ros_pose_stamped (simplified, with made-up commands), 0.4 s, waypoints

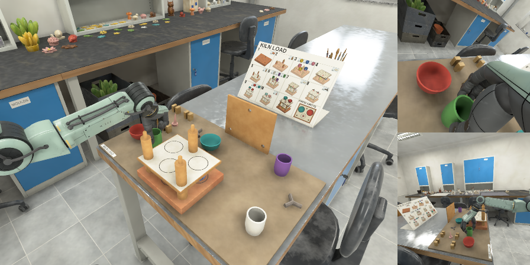R 575 90 68, 0 0 -100, 76 65 1, 46, tips 19 20 149, 31 85 150, 8 85 150, -13 48 80. Base. Camera 215 -606 645, 51 61 -60, 77 -64 0
pose: {position: {x: 0.5753, y: 0.0899, z: 0.0684}, orientation: {x: 0.420, y: 0.907, z: 0.002, w: 0.002}}
gripper: {position: 0.0458}
thumb: {thumb_x: 0.0193, thumb_y: 0.0203, thumb_z: 0.1488}
index: {index_x: 0.0312, index_y: 0.0854, index_z: 0.1498}
middle: {middle_x: 0.0083, middle_y: 0.0851, middle_z: 0.1502}
ring: {ring_x: -0.0132, ring_y: 0.0484, ring_z: 0.0799}
base: {forward: 0.0000, left: 0.0000, turn_left: 0.000}

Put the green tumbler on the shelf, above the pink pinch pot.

pose: {position: {x: 0.5754, y: 0.0900, z: 0.0774}, orientation: {x: 0.420, y: 0.907, z: 0.002, w: 0.002}}
gripper: {position: 0.0287}
thumb: {thumb_x: 0.0202, thumb_y: 0.0309, thumb_z: 0.1468}
index: {index_x: 0.0307, index_y: 0.0813, index_z: 0.1490}
middle: {middle_x: 0.0083, middle_y: 0.0799, middle_z: 0.1482}
ring: {ring_x: -0.0132, ring_y: 0.0484, ring_z: 0.0759}
base: {forward: 0.0001, left: 0.0000, turn_left: 0.000}
